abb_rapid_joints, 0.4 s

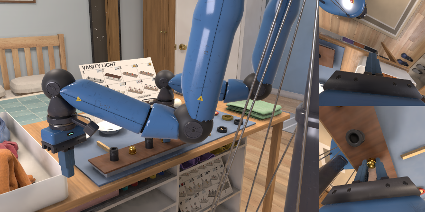R joints -28 3 96 0 -98 144, 409 -40 852, 0 0 -100, 90 -45 0, 25. L joints 35 2 111 0 -112 -35, 370 420 930, 0 0 -100, 0 100 0, 0. Torso joints 758. Base. Camera -226 811 1319, 58 -75 -31, -79 -61 0
T_ROB_R: MoveAbsJ [-27.9,2.6,95.5,0.2,-98.1,144.4], vmax, fine, tool0;
T_ROB_R: g_MoveTo 24.5;
T_ROB_L: MoveAbsJ [35.1,1.6,110.8,-0.2,-112.4,-35.1], vmax, fine, tool0;
T_ROB_L: g_MoveTo 0.0;
Set_torso [758.1];
Set_base [0.0,0.0,0.0];

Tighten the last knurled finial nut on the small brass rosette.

T_ROB_R: MoveAbsJ [-28.0,2.6,95.6,0.2,-98.1,144.6], vmax, fine, tool0;
T_ROB_R: g_MoveTo 0.2;
Set_base [0.1,0.1,0.0];
